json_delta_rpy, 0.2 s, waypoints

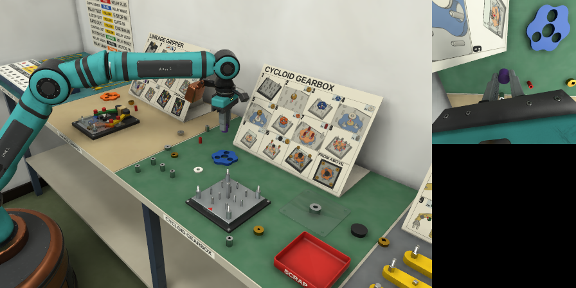R 568 -774 910, 0 0 -100, -100 8 0, 22. Base. Camera -473 -1258 1498, 77 39 -50, 44 -90 0

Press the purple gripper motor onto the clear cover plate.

{"arm": {"position": {"x": -11.6, "y": 36.0, "z": 28.0}, "rotation": {"roll": -0.1, "pitch": -0.1, "yaw": 0.0}, "grip": 0.00}, "base": {"forward": -0.2, "left": 0.5, "turn_left": 0.0}}
